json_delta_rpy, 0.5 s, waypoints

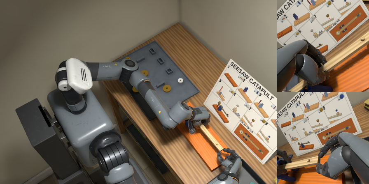R 505 -349 113, 2 93 -38, 97 -10 -22, 6, tips 17 30 122, 25 61 123, 6 44 73, -13 40 66. L 510 -183 120, -1 -1 -100, -100 3 1, 14, tips 17 -31 124, 25 -62 125, 6 -61 125, -14 -43 56. Camera -1 -751 1562, 21 52 -83, 85 -52 -11

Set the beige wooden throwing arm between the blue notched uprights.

{"right": {"position": {"x": 0.1, "y": 13.4, "z": -0.2}, "rotation": {"roll": 0.3, "pitch": 0.5, "yaw": -0.1}, "grip": 0.21, "thumb": {"thumb_x": -0.1, "thumb_y": -7.7, "thumb_z": 1.1}, "index": {"index_x": 1.3, "index_y": 11.8, "index_z": 2.1}, "middle": {"middle_x": 0.0, "middle_y": 0.4, "middle_z": 1.1}, "ring": {"ring_x": 0.1, "ring_y": 0.1, "ring_z": 0.9}}, "left": {"position": {"x": -0.5, "y": -1.1, "z": 0.3}, "rotation": {"roll": -0.2, "pitch": 0.0, "yaw": -0.1}, "grip": 0.00, "thumb": {"thumb_x": 4.5, "thumb_y": -27.2, "thumb_z": -10.7}, "index": {"index_x": -1.0, "index_y": 15.4, "index_z": -5.5}, "middle": {"middle_x": 0.0, "middle_y": 10.4, "middle_z": -4.4}, "ring": {"ring_x": 0.1, "ring_y": 0.0, "ring_z": -0.1}}}
